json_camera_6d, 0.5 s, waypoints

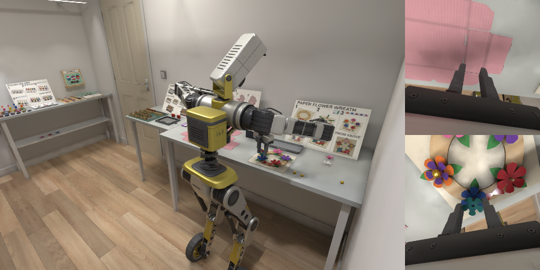R 344 101 1247, 4 91 41, 53 32 -78, 38. L 135 -52 1472, 4 91 41, 72 26 -65, 27. Base. Camera 672, -4 -91 -40
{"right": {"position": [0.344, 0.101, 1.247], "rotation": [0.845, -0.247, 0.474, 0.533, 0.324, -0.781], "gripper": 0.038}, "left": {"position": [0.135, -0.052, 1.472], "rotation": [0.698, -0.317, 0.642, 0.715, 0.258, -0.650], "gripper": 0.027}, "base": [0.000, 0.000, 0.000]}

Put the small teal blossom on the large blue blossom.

{"right": {"position": [0.344, 0.109, 1.250], "rotation": [0.845, -0.247, 0.474, 0.533, 0.324, -0.781], "gripper": 0.028}, "left": {"position": [0.135, -0.052, 1.472], "rotation": [0.698, -0.317, 0.642, 0.715, 0.258, -0.650], "gripper": 0.027}, "base": [0.000, 0.000, 0.000]}
